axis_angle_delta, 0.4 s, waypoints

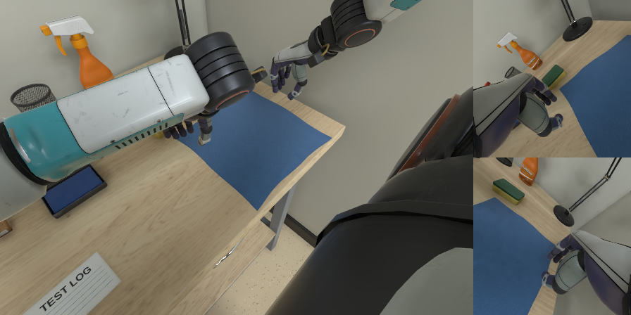R 365 -507 84, 0 0 -100, 100 -2 0, 29, tips 16 26 120, 21 69 123, 4 71 122, -12 73 120, -28 75 107. L 401 -252 92, 0 1 -100, -100 2 0, 29, tips 16 -26 120, 21 -69 122, 4 -71 122, -12 -74 120, -28 -75 107. Camera 92 -55 457, 44 -45 -78, -72 -69 0

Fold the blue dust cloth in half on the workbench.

right position: 0.8 -1.4 -2.8; rotation: -0.02 -0.06 -1.00 0.4; gripper: 3.5; thumb: -0.1 -0.4 0.1; index: 0.0 0.4 0.0; middle: 0.0 0.1 0.0; ring: 0.0 0.0 0.0; little: 0.0 0.0 0.0
left position: -2.3 -3.6 -3.4; rotation: -0.50 -0.47 -0.73 0.7; gripper: 3.6; thumb: -0.1 0.4 0.1; index: 0.0 -0.4 0.0; middle: 0.0 -0.2 0.0; ring: 0.0 0.0 0.0; little: 0.0 0.0 0.0
